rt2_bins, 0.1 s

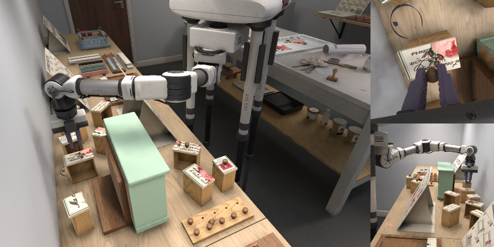R 764 -278 161, 0 0 -100, -82 57 0, 16. Base. Camera 1205 406 718, -73 -40 -55, -48 88 0

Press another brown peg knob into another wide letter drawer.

0 128 128 125 128 128 128 254 128 128 128
